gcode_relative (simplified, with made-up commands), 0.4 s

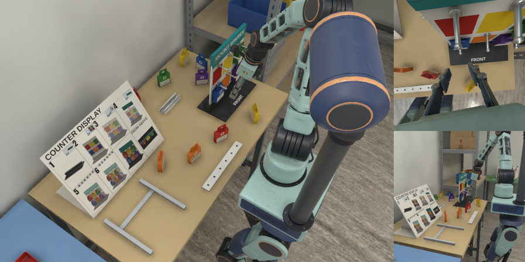R 351 -277 987, 25 2 -97, 14 -99 2, 52. Base. Camera -75 672 2018, 34 -52 -79, -84 -55 0

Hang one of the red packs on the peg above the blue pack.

G91 G1 X-35.0 Y12.1 Z10.6 A-1.4 B2.1 C16.5 S56.2
